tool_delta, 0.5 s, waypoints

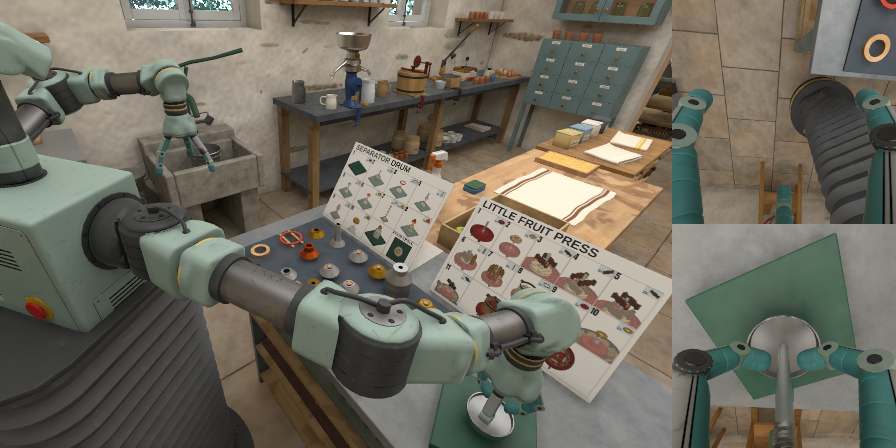R 317 615 335, 0 100 -1, 23 -1 -97, 28, tips 0 -22 132, 19 11 132, -19 11 132. L -431 425 950, 0 100 0, 96 0 -28, 142, tips 0 82 147, 71 -41 147, -71 -41 147. Base. Camera 1550, 2 55 83, 100 -4 0

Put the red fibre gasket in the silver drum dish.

R486472402500500500499t500500500i500500500m499500500 L500500500500500500500 B500500500
